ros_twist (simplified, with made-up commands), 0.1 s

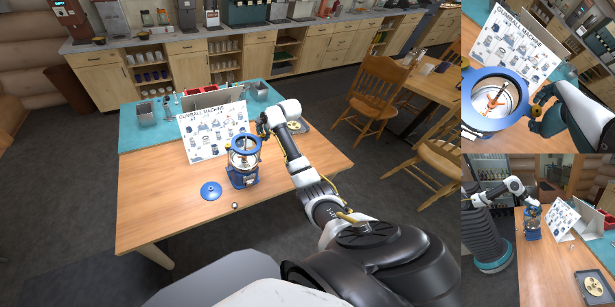R 552 -431 288, -1 -1 -100, 100 -7 -1, 35, tips 14 21 124, 24 71 125, 6 72 125, -10 40 66, -21 39 60. Base. Head -25 48. Camera 63 -39 839, 61 -28 -74, -42 -91 0

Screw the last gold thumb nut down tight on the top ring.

twist: {linear: {x: 0.000, y: 0.000, z: 0.000}, angular: {x: 0.02, y: -0.02, z: 1.74}}
gripper: {position: 0.035}
thumb: {thumb_x: 0.000, thumb_y: 0.000, thumb_z: 0.000}
index: {index_x: 0.000, index_y: 0.000, index_z: 0.000}
middle: {middle_x: 0.000, middle_y: 0.000, middle_z: 0.000}
ring: {ring_x: 0.000, ring_y: 0.000, ring_z: 0.000}
little: {little_x: 0.000, little_y: 0.000, little_z: 0.000}
cmd_vel: {linear: {x: 0.000, y: 0.000}, angular: {z: 0.00}}
head: {pan: 0.00, tilt: 0.00}
